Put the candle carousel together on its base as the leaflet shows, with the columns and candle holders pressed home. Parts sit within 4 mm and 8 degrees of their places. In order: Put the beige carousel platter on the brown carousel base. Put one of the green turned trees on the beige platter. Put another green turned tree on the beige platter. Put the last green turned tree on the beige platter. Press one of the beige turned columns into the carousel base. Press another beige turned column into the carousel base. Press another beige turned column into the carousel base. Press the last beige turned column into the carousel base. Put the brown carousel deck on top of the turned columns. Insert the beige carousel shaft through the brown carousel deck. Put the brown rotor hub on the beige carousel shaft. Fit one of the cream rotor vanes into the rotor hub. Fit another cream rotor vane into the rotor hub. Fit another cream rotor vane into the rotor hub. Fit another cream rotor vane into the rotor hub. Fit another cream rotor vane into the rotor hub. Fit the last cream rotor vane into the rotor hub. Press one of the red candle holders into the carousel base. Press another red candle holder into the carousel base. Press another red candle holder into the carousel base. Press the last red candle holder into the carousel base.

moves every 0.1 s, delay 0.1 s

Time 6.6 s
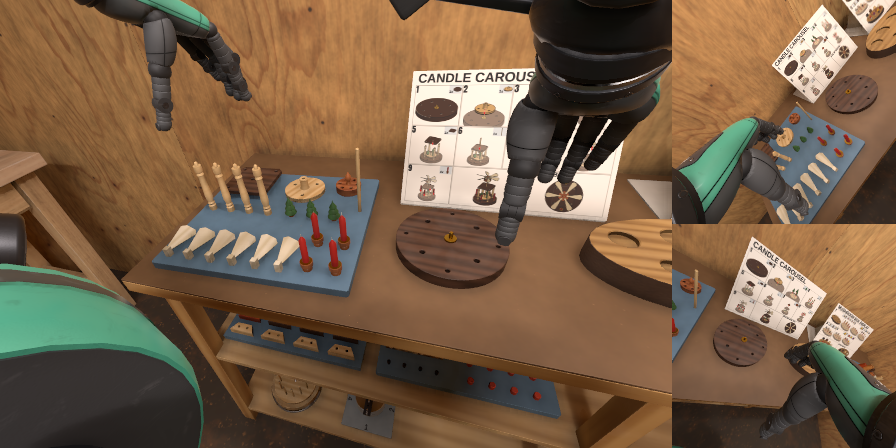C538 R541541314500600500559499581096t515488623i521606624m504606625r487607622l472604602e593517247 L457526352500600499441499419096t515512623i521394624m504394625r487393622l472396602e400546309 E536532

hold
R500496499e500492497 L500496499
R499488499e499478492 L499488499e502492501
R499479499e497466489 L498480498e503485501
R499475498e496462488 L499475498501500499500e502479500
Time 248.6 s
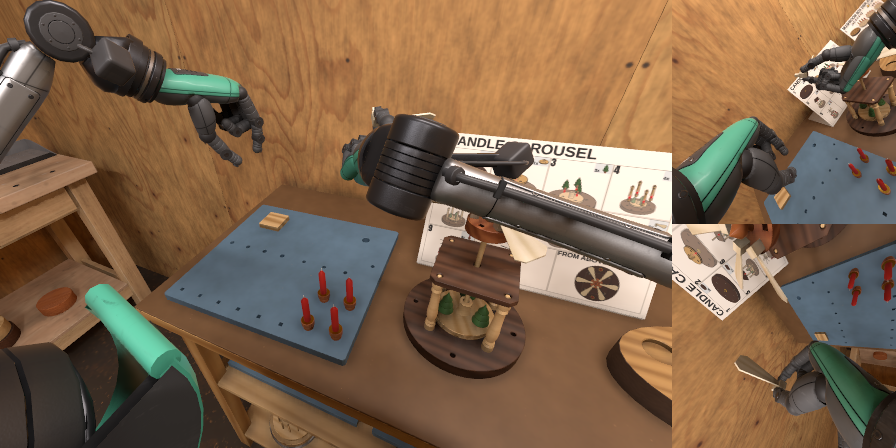C535 R513532362498468595487594532001t515535624i516557625m507545563r490543556l478542551e580540261 L465542361520597515423525441010t515471624i515435625m507457574r490460566l478461559e391553293 E536532

R510488506494502526500
R514486506493505528500e501499499
R517485504492507528500e503493499
R519485502491508527500e502495499
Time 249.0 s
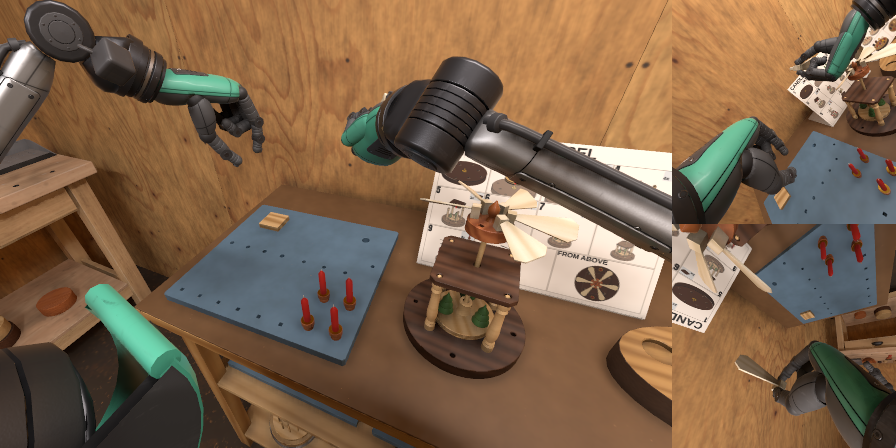C535 R518527365513478597452584525001t516535624i516557625m507545563r490543556l478542551e580541261 L465542361520597515423525441010t515471624i515435625m507457574r490460566l478461559e391554293 E536532

R520489501491510526500e500499500
R520490500491511526500e503491499
R520493499490512526500e503491499
R520494497489513525500
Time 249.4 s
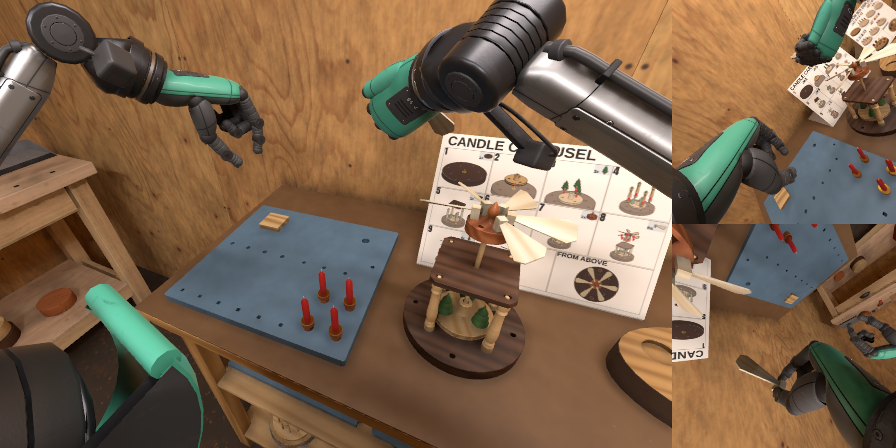C535 R528523365532501595426562524001t516535624i516557625m507545563r490543556l478542551e581538260 L465542361520597515423525441010t515471624i515435625m507457574r490460566l478461559e391553293 E536532

R519497495489513524500
R518501494488514523500
R518503493488514523500
R516505492488514523500
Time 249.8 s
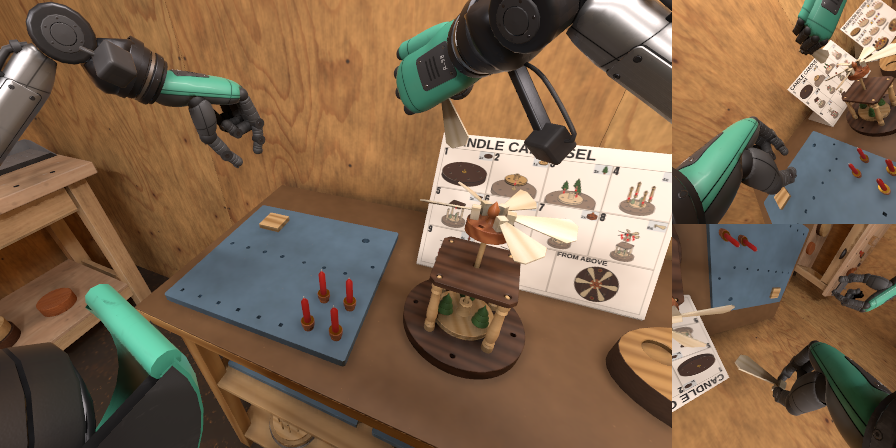C535 R537524363544532584413537532001t516535624i516557625m507545563r490543556l478542551e581539261 L465542361520597515423525441010t515471624i515435625m507457574r490460566l478461559e391554293 E536532

R515508491487514523500e503498499
R514510491486514522500e506494497
R513511490485515522500e505496497
R511512489485515522500e502503498
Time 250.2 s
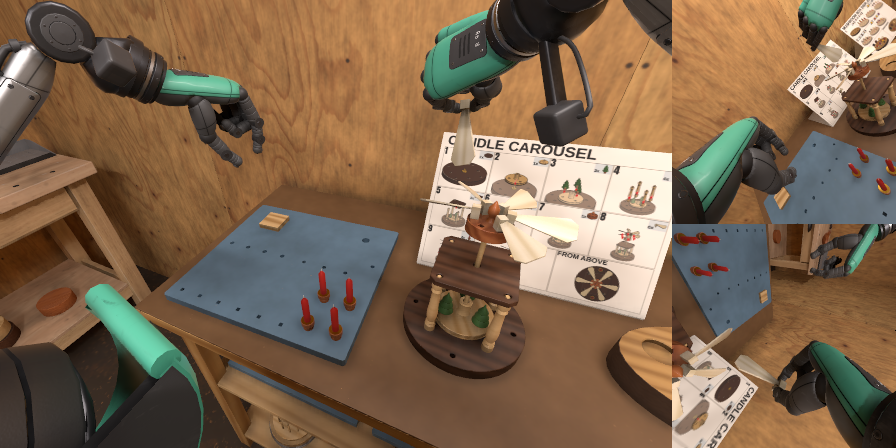C535 R543529358544562565412514546001t516535624i516557625m507545563r490543556l478542551e583538260 L465542361520597515423525441010t515471624i515435625m507457574r490460566l478461559e391553293 E536532

R510514488485514521500
R509515487484514521500
R508516487484514521500
R506515487483514520500
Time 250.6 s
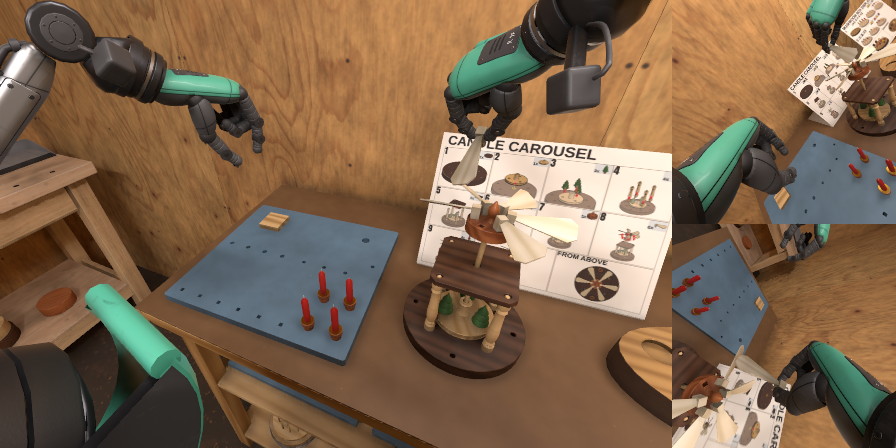C535 R547536352530587539422499563001t516535624i516557625m507545563r490543556l478542551e583542259 L465542361520597515423525441010t515471624i515435625m507457574r490460566l478461559e391553293 E536532

R505515486483514520500
R504514486483514520500
R504514486483513519500e505506496
R503511488485511515500e508499495
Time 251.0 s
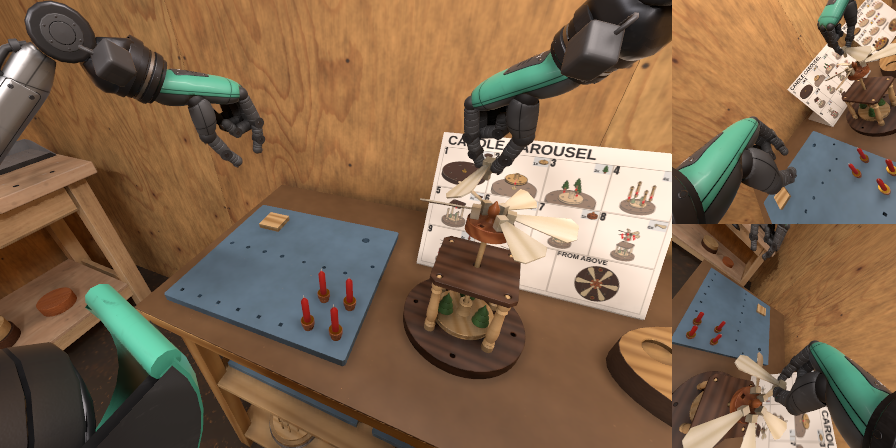C535 R548544345506599510438495579001t516535624i516557625m507545563r490543556l478542551e584545258 L465542361520597515423525441010t515471624i515435625m507457574r490460566l478461559e391553293 E536532

R502509490487509512500e506500496
R500510494493505507500
R499514498
R498515499
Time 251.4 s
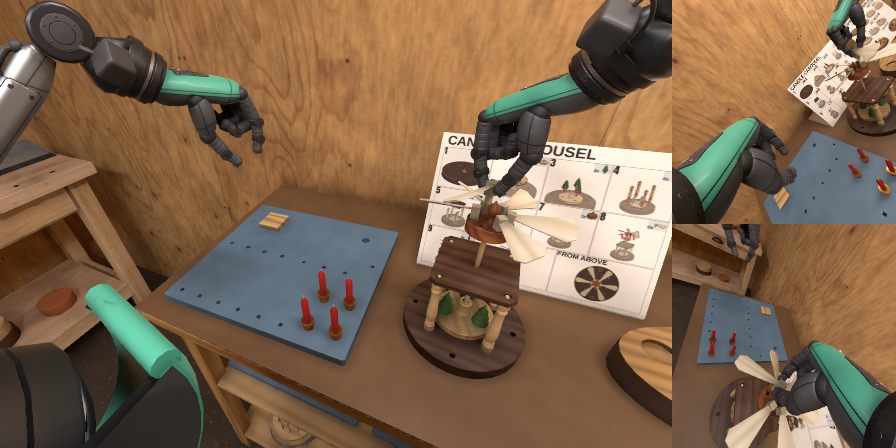C535 R548549341492600496448499585001t516535624i516557625m507545563r490543556l478542551e586547256 L465542361520597515423525441010t515471624i515435625m507457574r490460566l478461559e391553293 E536532

R498513499
R499507499
hold
hold
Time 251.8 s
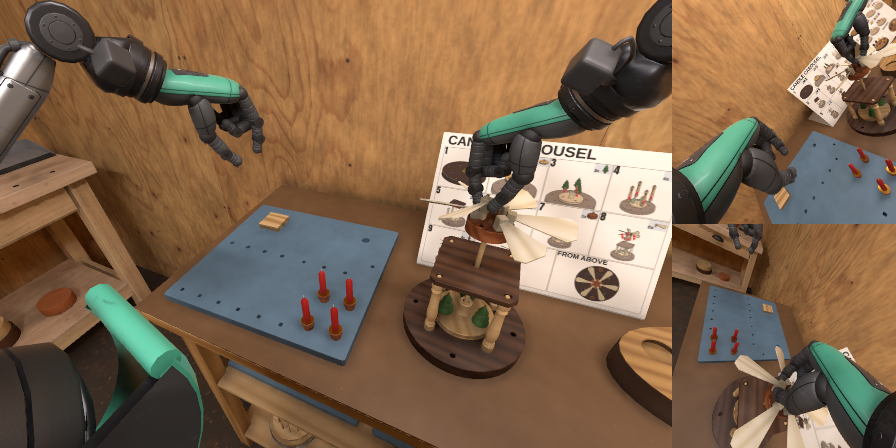C535 R547553340492600496448499585001t516535624i516557625m507545563r490543556l478542551e586550255 L465542361520597515423525441010t515471624i515435625m507457574r490460566l478461559e391553293 E536532

R502503502
R504506504499499501500
R504508505
R503507505 L500500500
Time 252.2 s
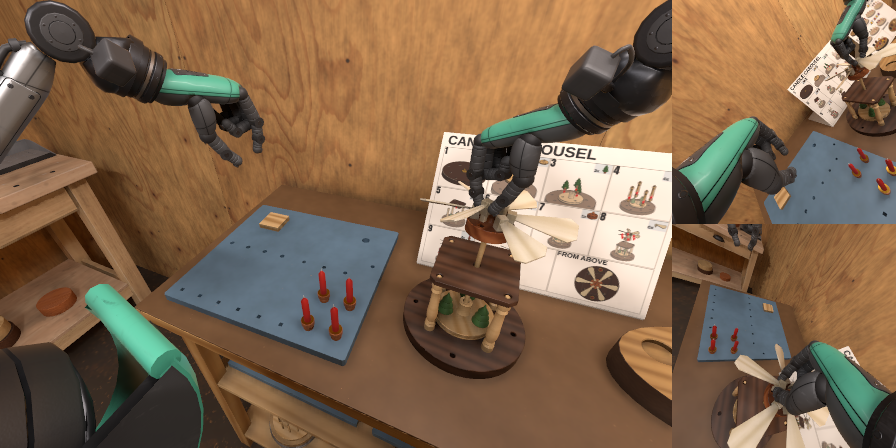C535 R548555342491599495447500585001t516535624i516557625m507545563r490543556l478542551e586550256 L465542361520597515423525441010t515471624i515435625m507457574r490460566l478461559e391553293 E536532

hold
hold
hold
R501500500
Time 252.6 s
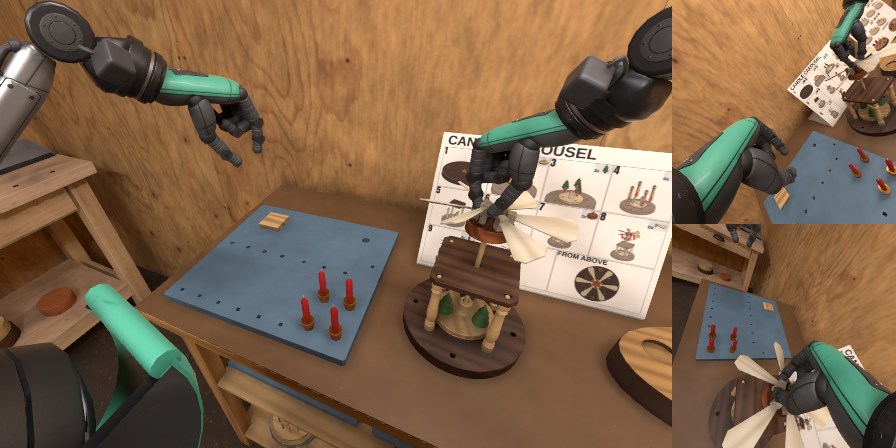C535 R549556343491599495447500585001t516535624i516557625m507545563r490543556l478542551e586551256 L465542361520597515423525441010t515471624i515435625m507457574r490460566l478461559e391553293 E536532

R501500500501500500500
R500501500
hold
R500502499501499499500
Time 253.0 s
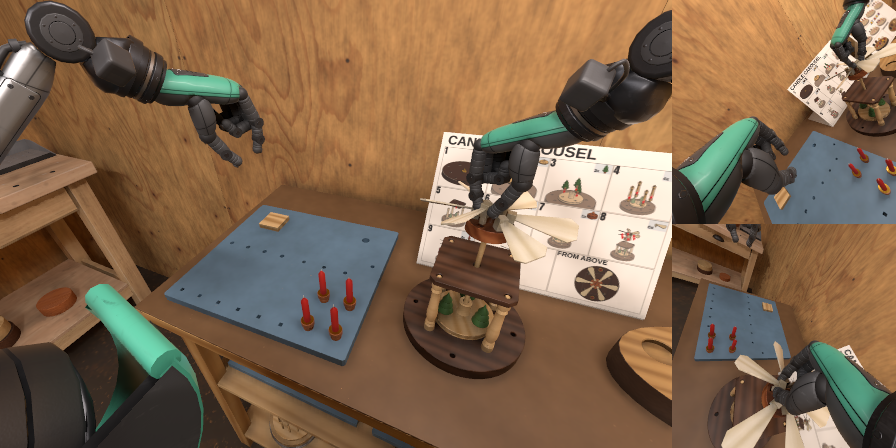C535 R549557343491600496447499585001t516535624i516557625m507545563r490543556l478542551e586551255 L465542361520597515423525441010t515471624i515435625m507457574r490460566l478461559e391553293 E536532

R500503499
R500504500500500500500
R500504500
R500504500
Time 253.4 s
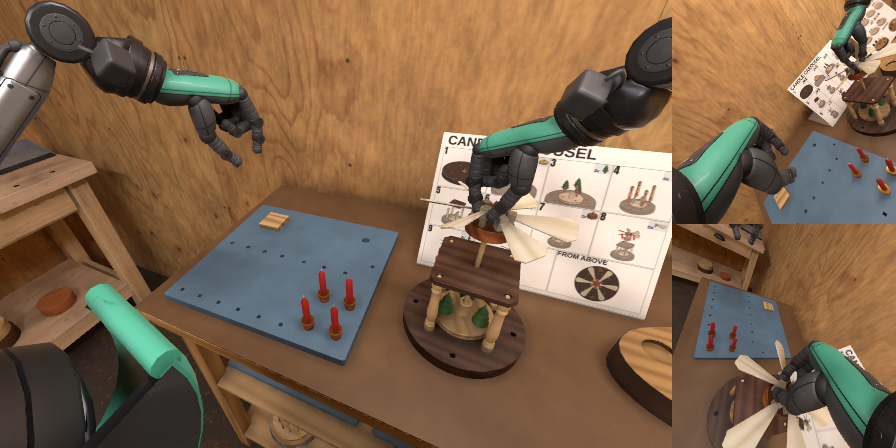C535 R549558343492600496446499584001t516535624i516557625m507545563r490543556l478542551e586552255 L465542361520597515423525441010t515471624i515435625m507457574r490460566l478461559e391553293 E536532

R500503500
R500503499
R500503499
R500502500
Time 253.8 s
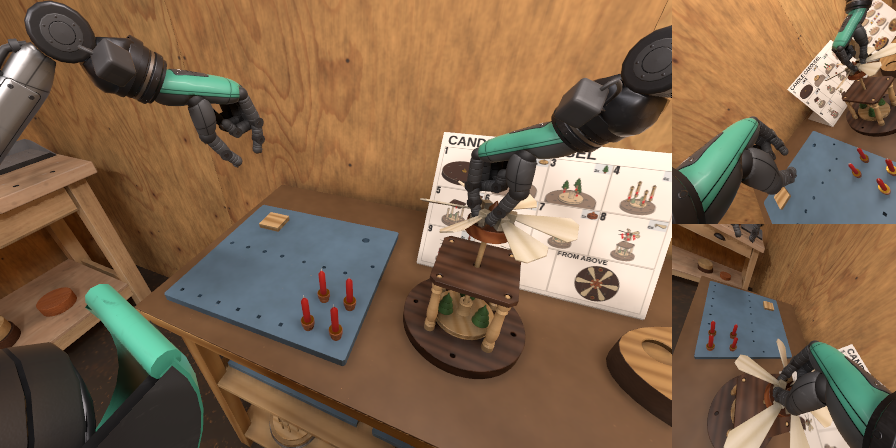C535 R549560342492600496446499584001t516535624i516557625m507545563r490543556l478542551e586553255 L465542361520597515423525441010t515471624i515435625m507457574r490460566l478461559e391553293 E536532

R500502500
hold
hold
hold
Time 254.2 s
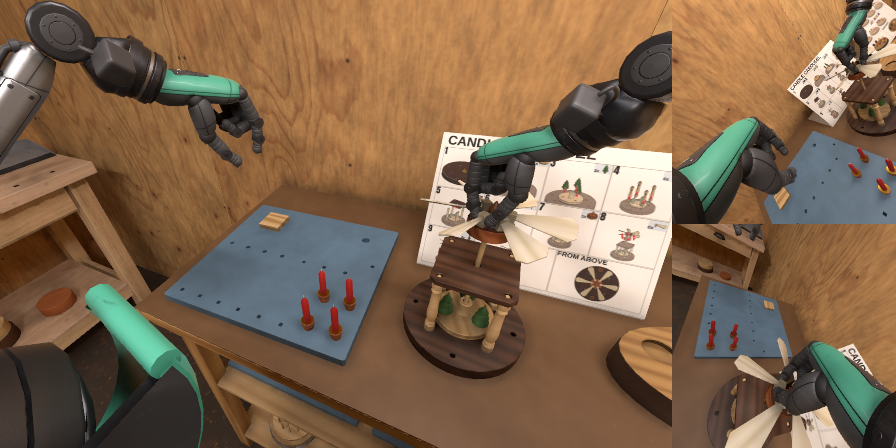C535 R549560342492600496446499584001t516535624i516557625m507545563r490543556l478542551e586554255 L465542361520597515423525441010t515471624i515435625m507457574r490460566l478461559e391553293 E536532

R499500499502501499500
R497500498503502497500
R496501497503502496500
R496501497503501497500
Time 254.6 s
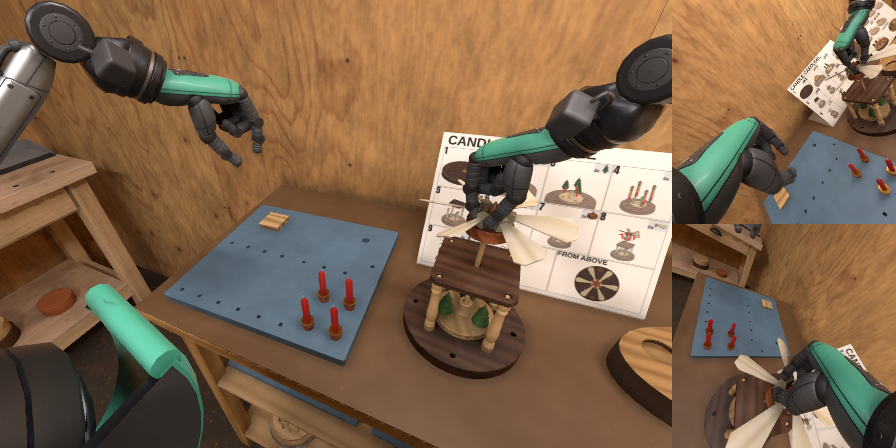C535 R548561342495600500448498585001t516535624i516557625m507545563r490543556l478542551e587555253 L465542361520597515423525441010t515471624i515435625m507457574r490460566l478461559e391553293 E536532

R498500498502501498500
hold
hold
hold
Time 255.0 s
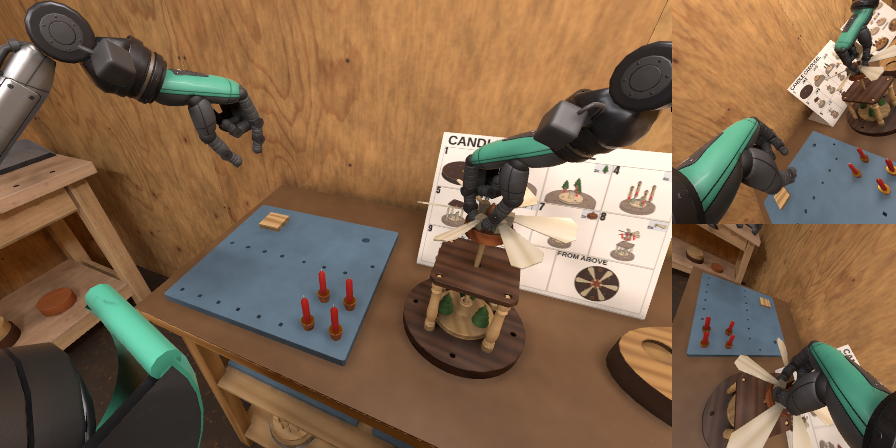C535 R548561342497600502449497586001t516535624i516557625m507545563r490543556l478542551e588555253 L465542361520597515423525441010t515471624i515435625m507457574r490460566l478461559e391553293 E536532

Rt501509497i501492497
Rt500503499i500497499
Rt500499500i500501500
Rt500499500i500501500
Rt500498500i500502500
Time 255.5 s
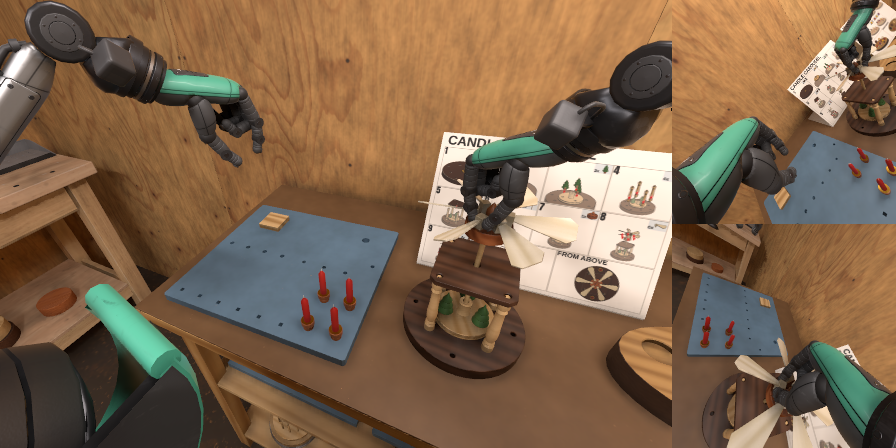C535 R548561342497600502449497586003t516534624i516558625m507545563r490543556l478542551e588555253 L465542361520597515423525441010t515471624i515435625m507457574r490460566l478461559e391553293 E536532

Rt500498500i500502500
hold
Ri500502500m500500501
R499499500i499502500m500500502r500500503l500499501
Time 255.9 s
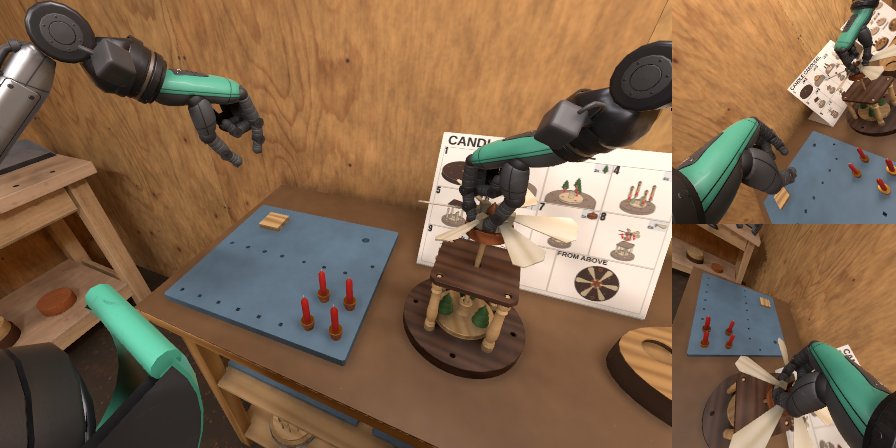C535 R548561342497600502449497586006t515532624i516560625m507545563r490543556l478542551e588555253 L465542361520597515423525441010t515471624i515435625m507457574r490460566l478461559e391553293 E536532

Ri499502500m500499507r500498506l501498505
R499498499m500499505r500498504l500498504
R499496499i500501500m500499508r500498506l501498506
R499493499r500499505
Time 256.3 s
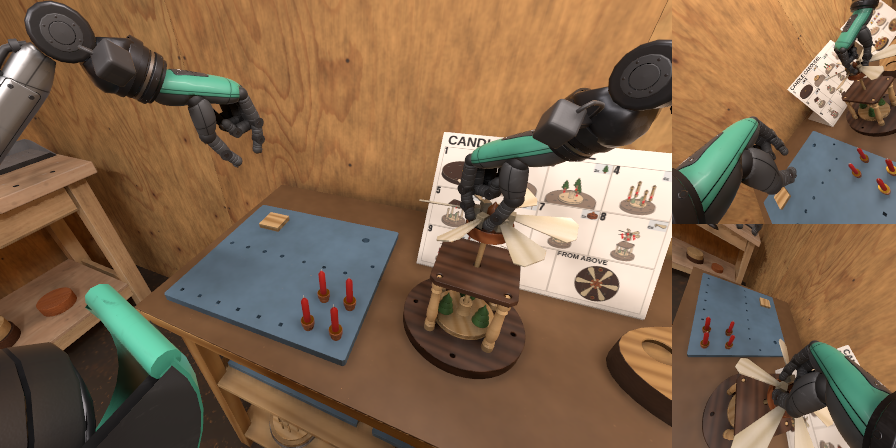C535 R547560341497600502449497586006t516532624i515562625m507544568r490541561l478540555e588555253 L465542361520597515423525441010t515471624i515435625m507457574r490460566l478461559e391553293 E536532

R498486499m499500505l501500504
R498479499l500500502
R499475499r500500501
R499476499m500500501l500500501
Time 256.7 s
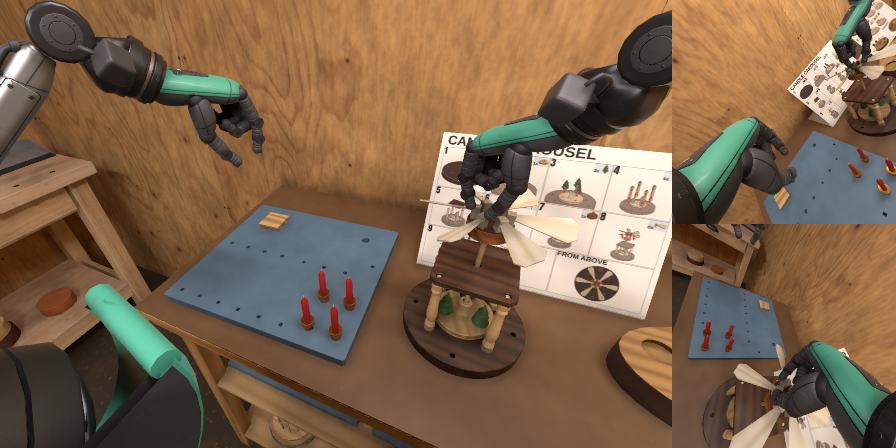C535 R546553341497600502449497586006t516532624i516563625m506543574r490541565l479539559e587550255 L465542361520597515423525441010t515471624i515435625m507457574r490460566l478461559e391553293 E536532

R500485499
hold
hold
hold
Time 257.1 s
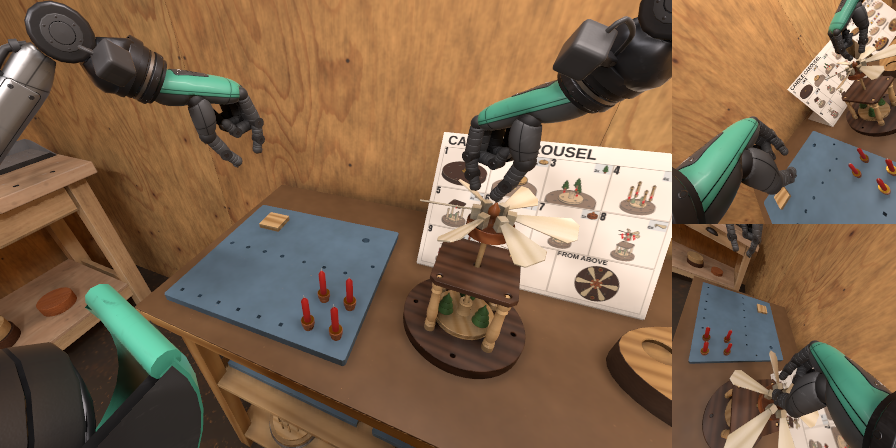C535 R546548341497600502449497586006t516532624i516563625m506543574r490541566l478539560e586548256 L465542361520597515423525441010t515471624i515435625m507457574r490460566l478461559e391553293 E536532

Rt499498501i500502501
Rt499489502i500513502m500501511
Rt499474502i502527502m499512532
Rt500466500i505533499m498542547
Rt501468498i508530497m498554540
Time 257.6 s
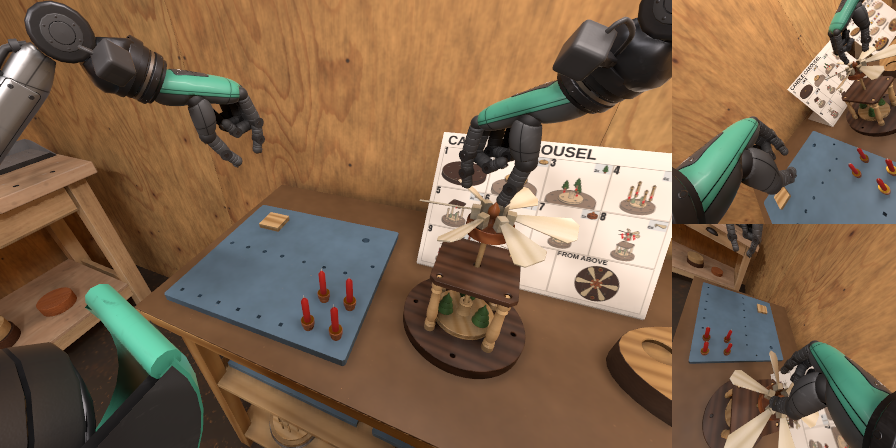C535 R546548341497600502449497586046t514509626i517587628m505554606r490541566l478539560e586548256 L465542361520597515423525441010t515471624i515435625m507457574r490460566l478461559e391553293 E536532

Rt501478497m501546519
Ri504509498m502529503
Rm502514499
hold
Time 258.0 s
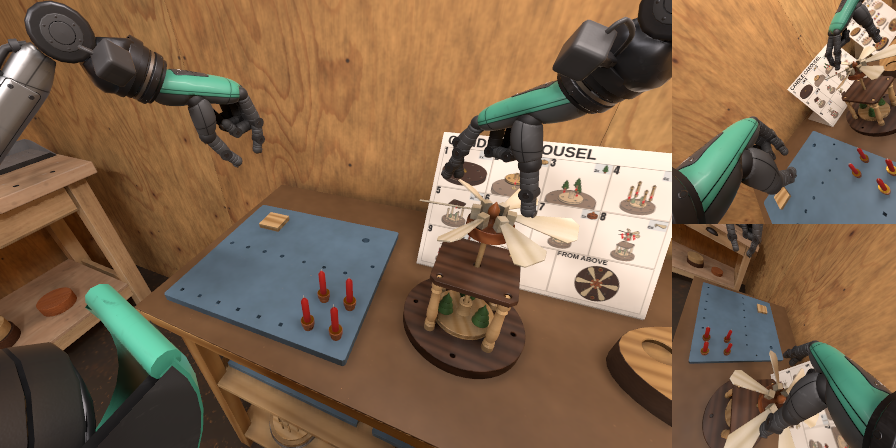C535 R546548341497600502449497586096t516488623i524606624m506604625r490541566l478539560e586548256 L465542361520597515423525441010t515471624i515435625m507457574r490460566l478461559e391553293 E536532

hold
R491497499500501501500t499507502i500498501m500497500
R481495498500503502500t499513501i500492501m500491500
R468495496500506503500t500516501i500488501m500488500
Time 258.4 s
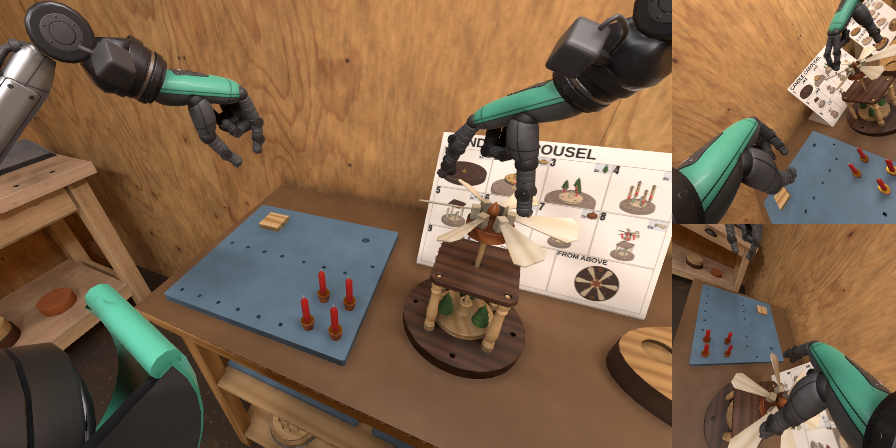C535 R542547340496600502451496587094t515493624i524603625m506603625r490541566l478539560e585548257 L465542361520597515423525441010t515471624i515435625m507457574r490460566l478461559e390553293 E536532

R458498495500509505500t500512500i500488500m500488500
R450505494501513508500t500510500i500489500m500488500
R446514494502516510500t500512500i500489500m500488500e492513502
R448525493503518511500t500513500i500488500m500488500e496515498
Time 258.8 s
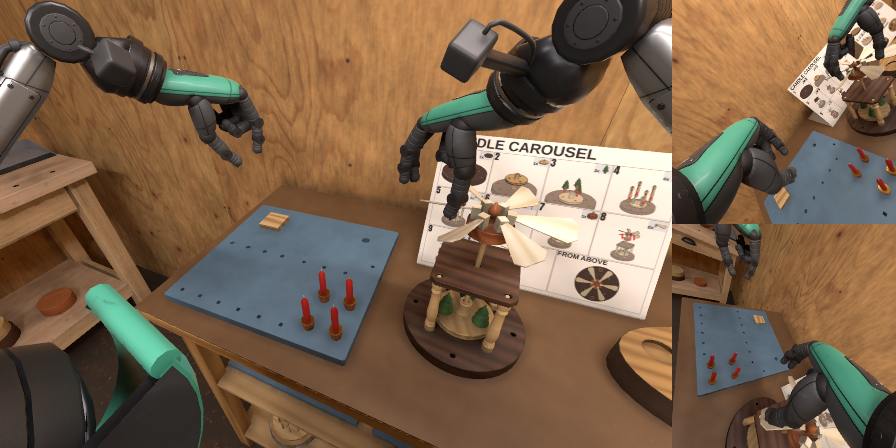C535 R521550338485599505468490594064t515509625i524587626m506587625r490541566l478539560e581552259 L465542361520597515423525441010t515471624i515435625m507457574r490460566l478461559e391553293 E536532

R453535493503519512500t500511500i500489500m500488500e494524496
R460544493504519512500t500510500i500488500m500488500
R466550494505519512500t500509500i500488500m500488500
R472554495506519511500t500500499i500499500m500499500
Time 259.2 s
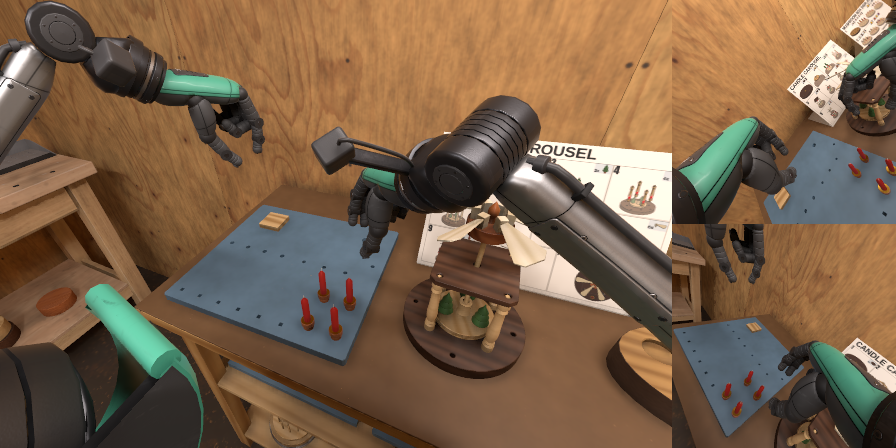C535 R503568336472594518499481598036t515522625i524573626m506573625r490541566l478539560e577565256 L465542361520597515423525441010t515471624i515435625m507457574r490460566l478461559e391553293 E536532

R478556496506518509500t501506499i500497499m500497499r500500499l500500499
R486553497506514507500t500502500i500497500m500497500r500499500l501500500
R491547497505511505500
R496536498503508504500t500499500i500500501m500500501r500500501e495518486
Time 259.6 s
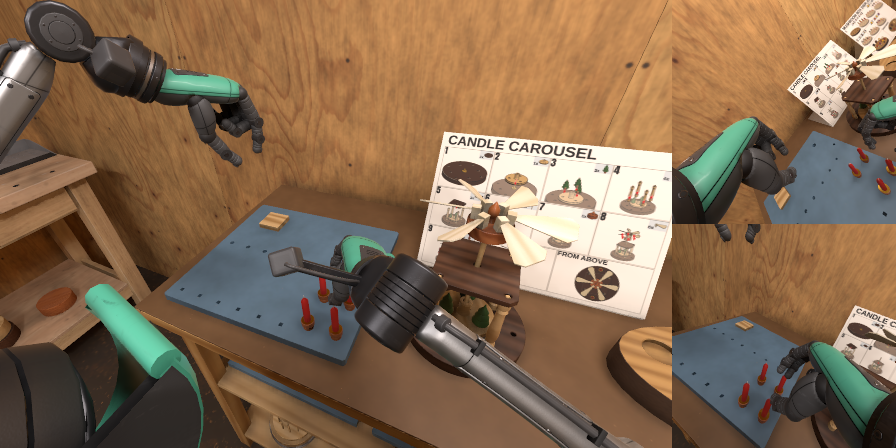C535 R495590335467589532522474594028t515525624i524569625m506569625r490540566l479539559e572581248 L465542361520597515423525441010t515471624i515435625m507457574r490460566l478461559e391553293 E536532

R499525499502504502500t500506499i500497499m500497499r500501499l500500499
R500513500501502501500t500501500i500499500m500499500r500501500l499500500
Rt500504499i500496499m500497499l500500499
Rt500507499i499495499m500496499r500500498l500500498
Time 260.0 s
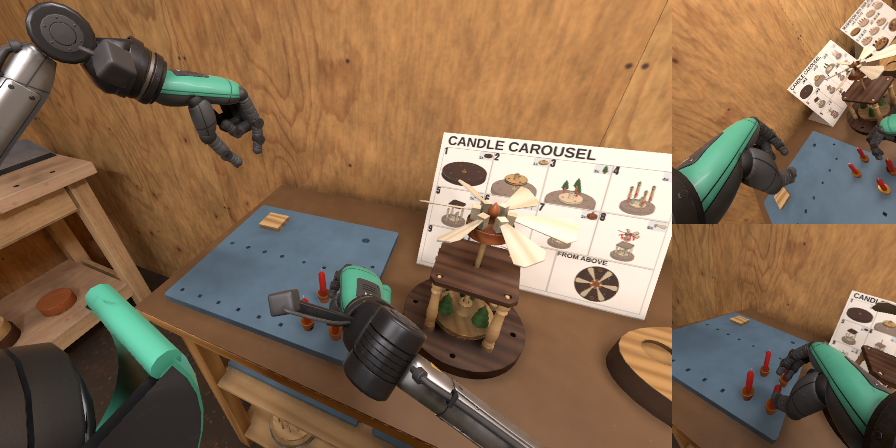C535 R495598335466587535527473593024t515528624i524567625m506567625r490541566l478539559e571584245 L465542361520597515423525441010t515471624i515435625m507457574r490460566l478461559e391554293 E536532

Rt500499500i500501500m500500501r500499500l501500500
Rt500497501i500502501m500501501l500500501
Rr500500502
R501499500i500501500
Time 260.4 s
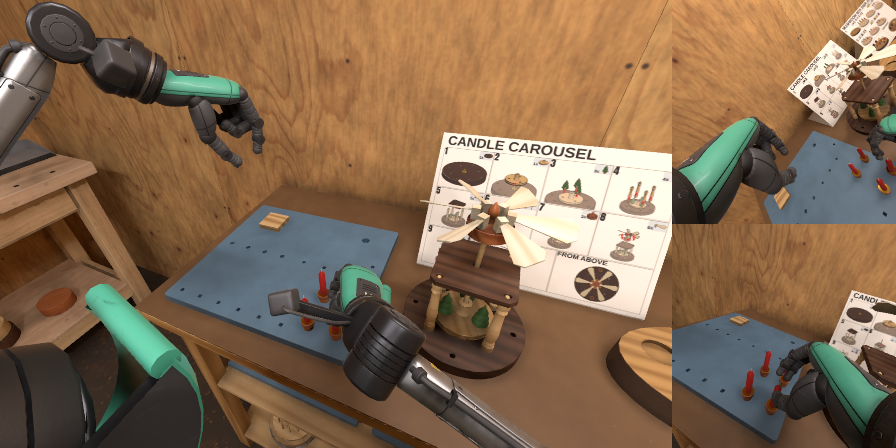C535 R495597335466587535527473593025t515527624i524567626m506567626r490540566l479539559e571584245 L465542361520597515423525441010t515471624i515435625m507457574r490460566l478461559e391554293 E536532

hold
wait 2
R500508502
R500516503
R500521502
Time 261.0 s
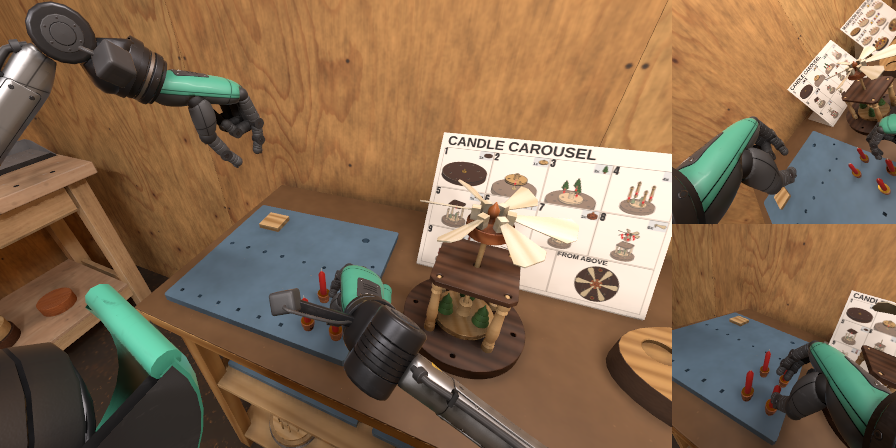C535 R495600336466587535527473593025t515527624i524567625m506567626r490540566l478539560e571585244 L465542361520597515423525441010t515471624i515435625m507457574r490460566l478461559e391554293 E536532

R500522501
R500518500
R500511499
R500505499
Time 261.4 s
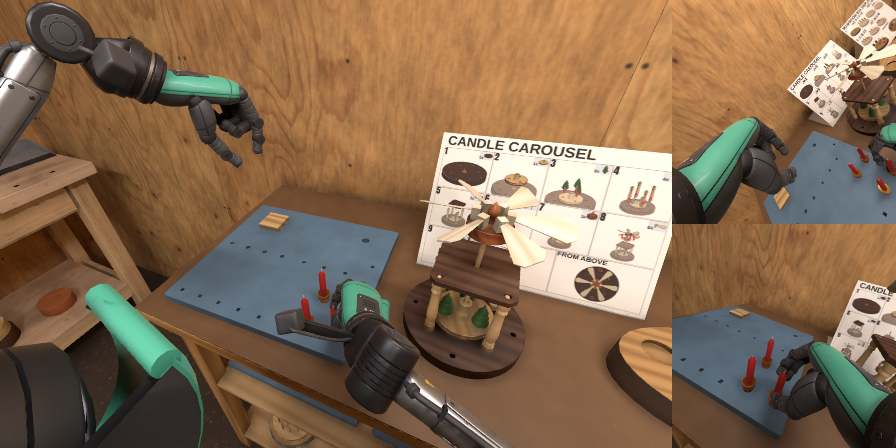C535 R495608336466587535527473593025t515527624i524567625m506567626r490540566l478539560e570588242 L465542361520597515423525441010t515471624i515435625m507457574r490460566l478461559e391554293 E536532

hold
hold
hold
R500500500t500505500i500496500m500494500
R500501501
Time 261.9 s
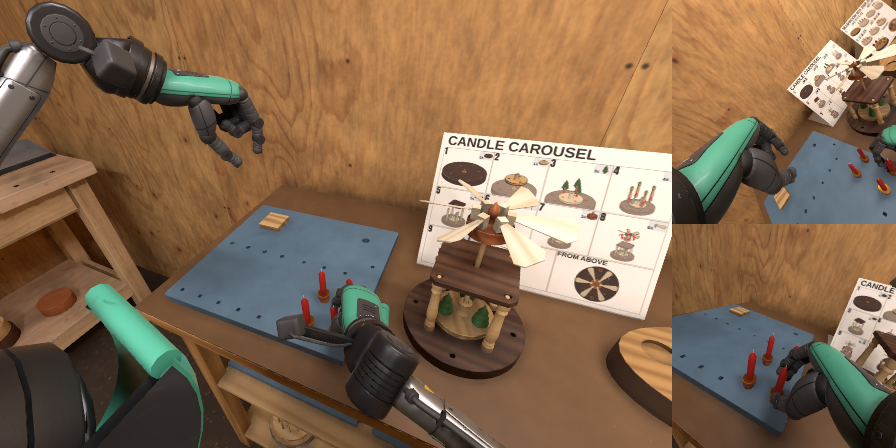C535 R495609336466587535527473593024t515527624i524567625m506566626r490540566l478539560e570588242 L465542361520597515423525441010t515471624i515435625m507457574r490460566l478461559e391554293 E536532

Rt500505500i500496500m500494500
Rt500504500i500496500m500494500
Rt500504500i500496500m500494500
Rt500504500i500496500
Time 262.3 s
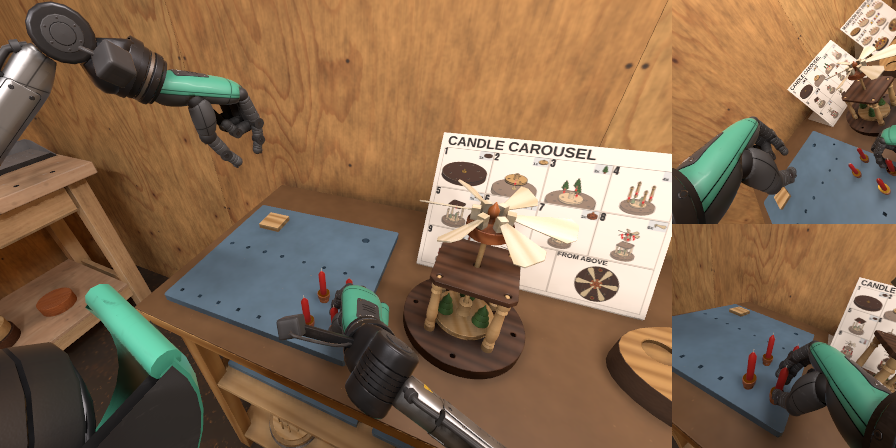C535 R495609336466587535527473593011t515533624i524561625m506558626r490540566l478539560e570588242 L465542361520597515423525441010t515471624i515435625m507457574r490460566l478461559e391554293 E536532

Rt500504500i500495500
Rt499500500i500495500
Rt500504499i500499500m500497499r500500499
R501499500t500508497i499498498m500495497r500500497l501500497
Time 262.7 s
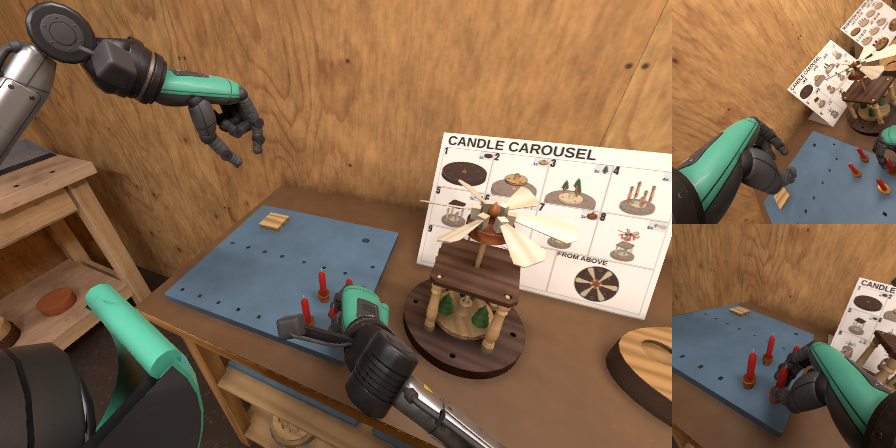C535 R495609336466587535527473593008t515534625i524558626m506556626r490540566l478539560e570588242 L465542361520597515423525441010t515471624i515435625m507457574r490460566l478461559e391554293 E536532

Rt501509497i499499499
Rt501510497i499497499m500495498r500500497
R500498500t500509498r500500497l501500497
R500491499t500508498i500496499r500500497
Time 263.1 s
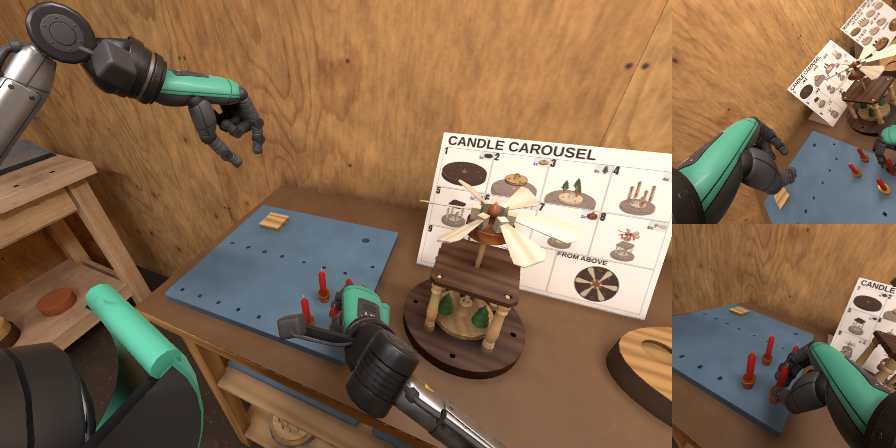C535 R495609336466587535527473593006t516536624i523559625m506555625r490540563l479539556e570588242 L465542361520597515423525441010t515471624i515435625m507457574r490460566l478461559e391554293 E536532

R501483499500502499500r500500497e501494507
R507480498499508499500r500500497l500500498e500494507
R515481496498514499500
R524484493497521498500
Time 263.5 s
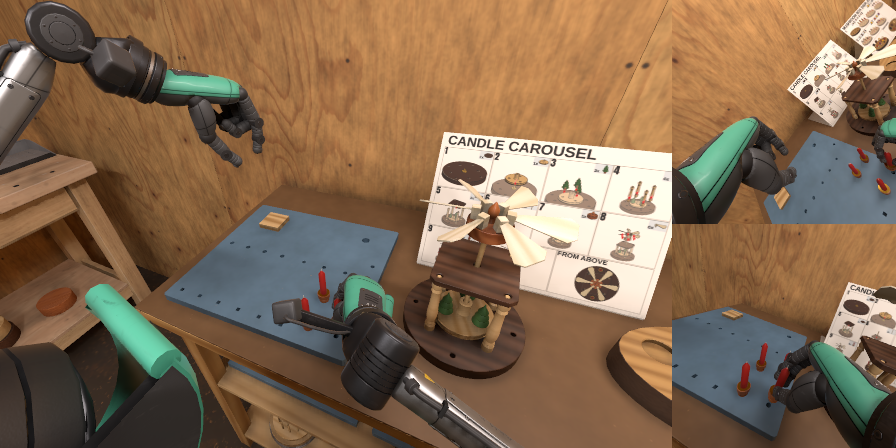C535 R499601335471588537537474589006t516536624i524558625m506555625r491540559l479539553e570586244 L465542361520597515423525441010t515471624i515435625m507457574r490460566l478461559e391554293 E536532

R530490491496527498500t500510497i499495499m499495498r500501498l500501498e494496507
R533494491495531498500t500511496i499495498m499494497e499485515
R534498492494534498500t500512496e500477521
R534500492494535499500i499495498r499501499l500501499e498475522
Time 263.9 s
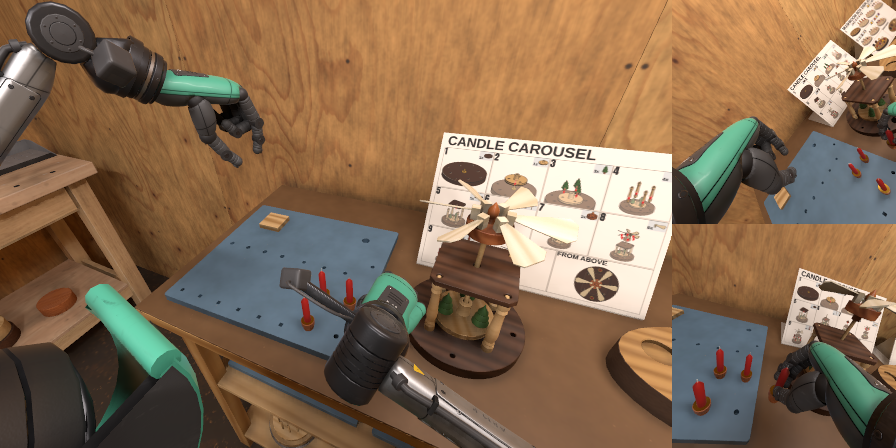C535 R513598332490591540572478566005t516536624i524558625m506554625r491541557l479540552e569581249 L465542361520597515423525441010t515471624i515435625m507457574r490460566l478461559e391554293 E536532

R532501492494533499500e497477520
R525501494495526499500e498477517
R518502496496520500500m500494498r500501499l500501500e508457523
R517502496497517500500e511445524
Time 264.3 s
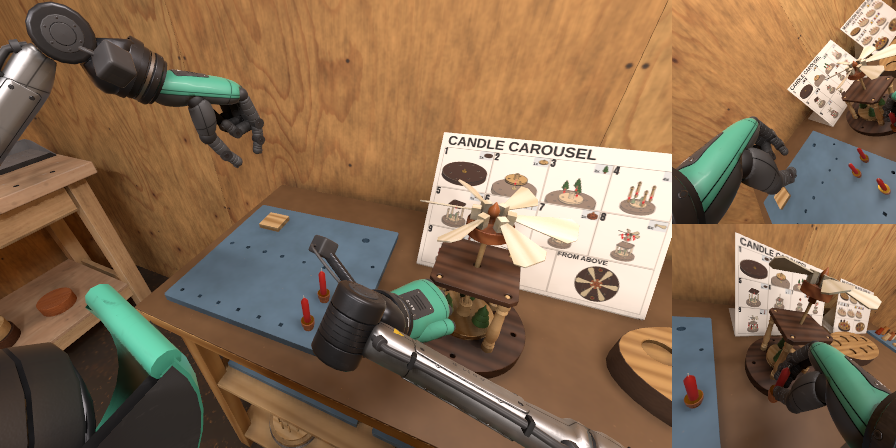C535 R525599329505593536592482534005t516536624i524558625m506554625r490542557l478541551e570568258 L465542361520597515423525441010t515471624i515435625m507457574r490460566l478461559e391554293 E536532

R519502496497517500500e507451517
R523503495496519501500e503459512
R529505493496523502500e503465508
R529505494496520502500e504477504
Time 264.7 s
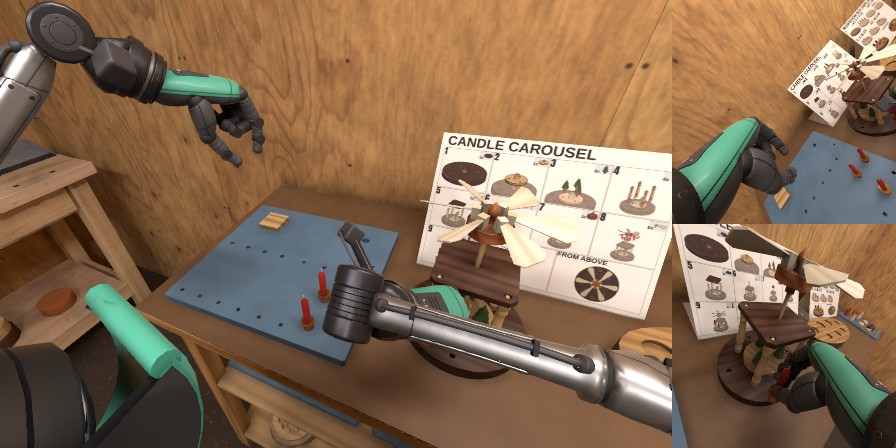C535 R535601327514595529598484507004t516536624i524558625m506554626r490542556l478542551e572550263 L465542361520597515423525441010t515471624i515435625m507457574r490460566l478461559e391554293 E536532

R524504495497514501500e505488500
R515503497498508500500e503496499
hold
hold
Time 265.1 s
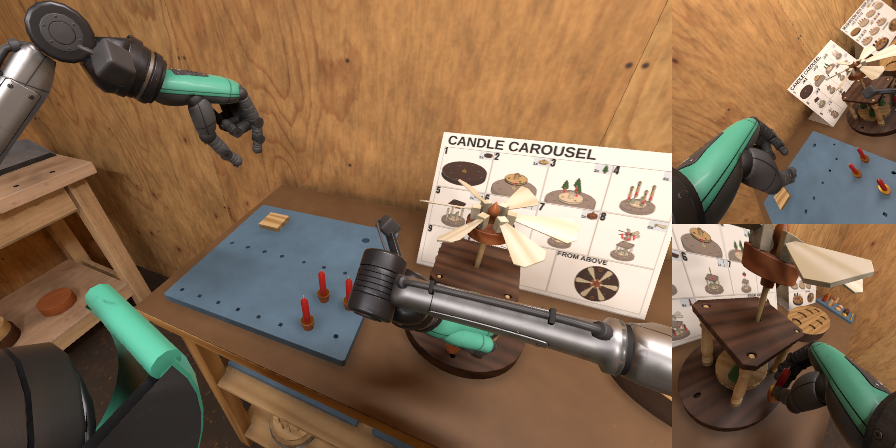C535 R542602325517595525599485493004t516536624i524558625m506554626r490542556l478542551e574547263 L465542361520597515423525441010t515471624i515435625m507457574r490460566l478461559e391554293 E536532

hold
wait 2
R500500499
hold
R500500500
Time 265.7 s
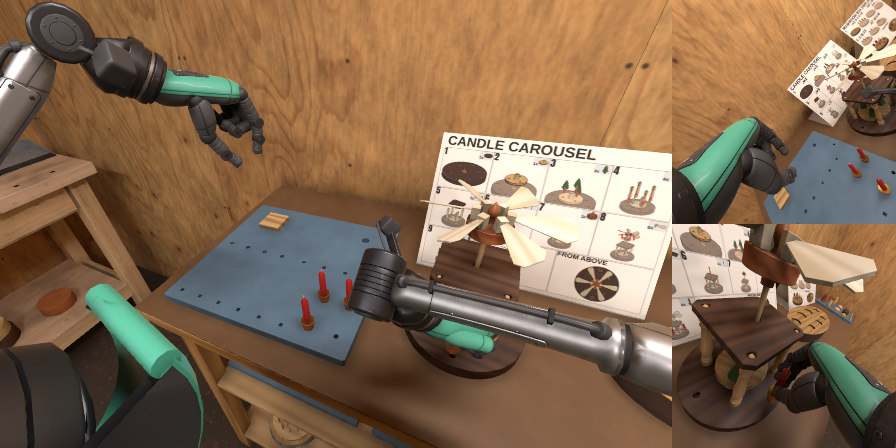C535 R542602325517595525599485494004t516536624i524558625m506554626r490542556l478542551e574547263 L465542361520597515423525441010t515471624i515435625m507457574r490460566l478461559e391554293 E536532

hold
hold
R500503499504500496500e497497502
R499505498506500492500e493493504
R499503498505500494500i498494498r500501499
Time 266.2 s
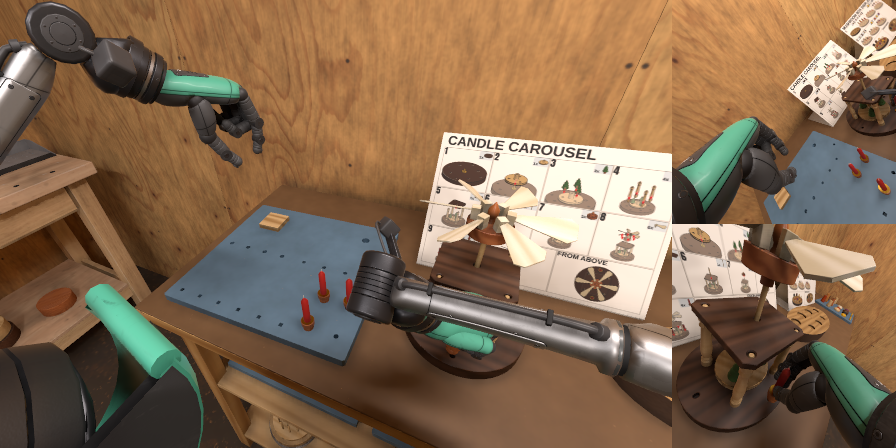C535 R542603325520594528598481493004t516536624i524558625m506554626r490542556l478542551e572545264 L465542361520597515423525441010t515471624i515435625m507457574r490460566l478461559e391554293 E536532

hold
hold
hold
R501501500
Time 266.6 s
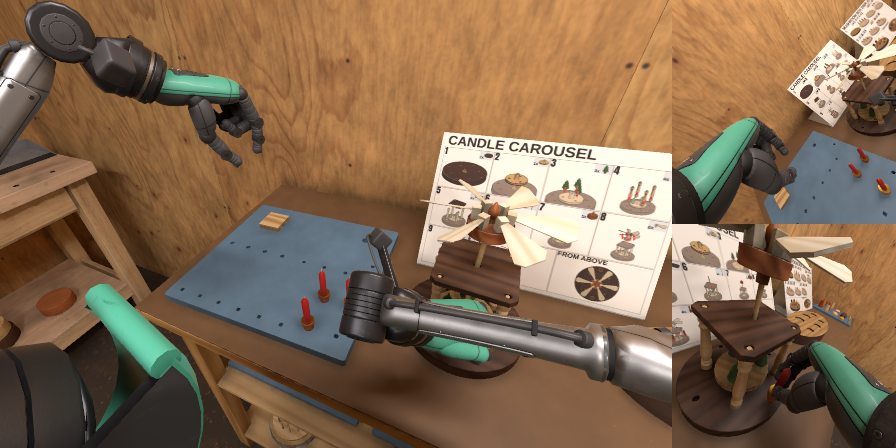C535 R542603325524592531597478492004t516536624i523558625m506554626r490543556l478542551e572545264 L465542361520597515423525441010t515471624i515435625m507457574r490460566l478461559e391553293 E536532

R502502499
R501505499
R500506499
R500504500
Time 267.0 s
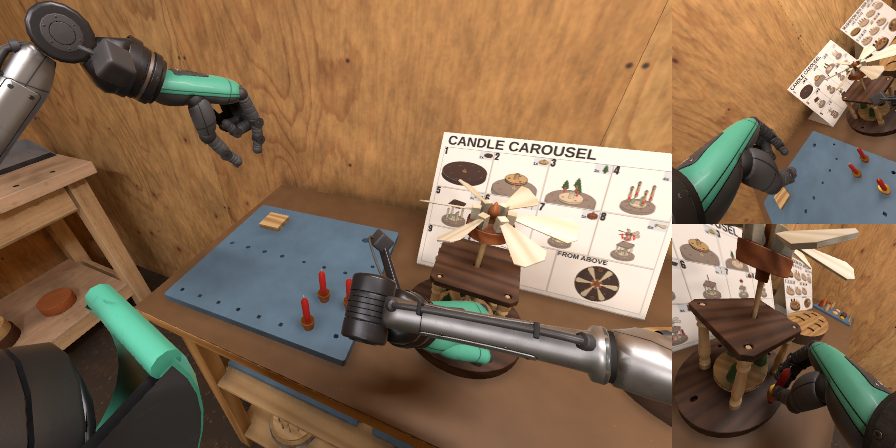C535 R543605325524592531597478492004t516536624i523558625m506554626r490543556l478542551e572546264 L465542361520597515423525441010t515471624i515435625m507457574r490460566l478461559e391553293 E536532

hold
hold
R499504500499497496500e497506500
R498507501498493493500e495507501
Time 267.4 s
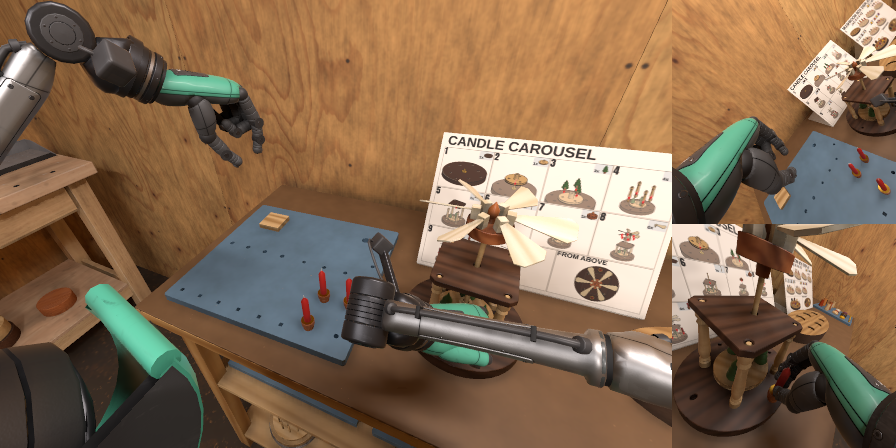C535 R543605325524592531597477493004t516536624i523558625m506554626r490543556l478542551e571547264 L465542361520597515423525441010t515471624i515435625m507457574r490460566l478461559e391554293 E536532

R498509501e496507500
R499511500e498509499
R500512500t499509497i499492497m500494497e498510499
R500512500e499511498
